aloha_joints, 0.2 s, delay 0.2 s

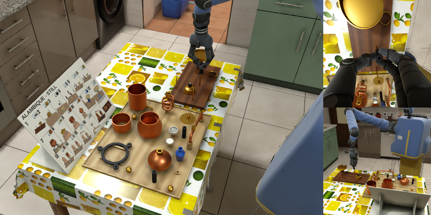R joints 120 37 -126 105 -73 20 -48, 751 -269 157, -5 -6 -100, -94 -35 7, 0, tips 0 -12 176, 15 13 178, -15 8 177. Torso joints 580. Base. Camera -27 792 1046, 52 -53 -67, -71 -71 0
[2.103, 0.639, -2.197, 1.832, -1.269, 0.341, -0.831, 0.00, 0.000, -0.012, 0.176, 0.015, 0.013, 0.178, -0.015, 0.008, 0.177, 0.580, 0.000, 0.000, 0.000]

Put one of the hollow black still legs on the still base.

[2.093, 0.637, -2.198, 1.829, -1.265, 0.334, -0.830, 0.00, 0.000, 0.003, 0.169, 0.015, -0.001, 0.172, -0.015, -0.002, 0.172, 0.580, 0.000, 0.000, 0.000]
